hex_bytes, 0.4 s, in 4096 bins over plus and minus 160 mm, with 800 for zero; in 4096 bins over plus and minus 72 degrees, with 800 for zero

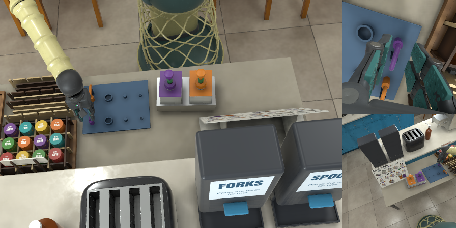R -409 1386 717, 1 100 -2, -100 1 -7, 32. Camera 2289, -5 89 45, 100 5 0

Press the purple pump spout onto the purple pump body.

7DA7DF9F08018007F2B63
